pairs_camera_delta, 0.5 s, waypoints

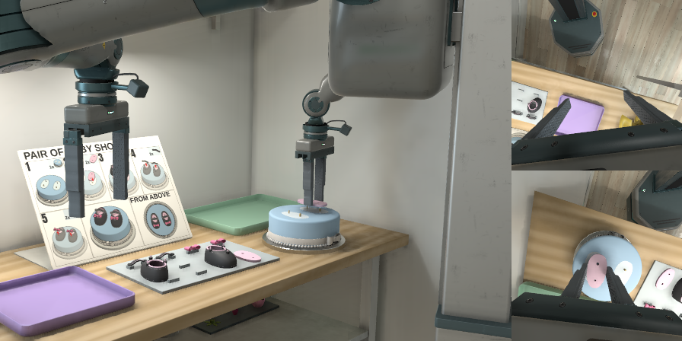R 156 77 1923, -1 98 19, -57 15 -81, 45. L -265 51 1213, -2 98 19, -33 17 -93, 128. Base. Camera 549, 2 -98 -19

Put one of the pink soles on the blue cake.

R: position x=+8 y=+3 z=+7 rotation rx=+0.3 ry=+3.2 rz=+0.5 grip=-5 | L: position x=+0 y=+0 z=+0 rotation rx=+0.0 ry=+0.0 rz=+0.0 | base forward=+0 left=+0 turn_left=+0.0
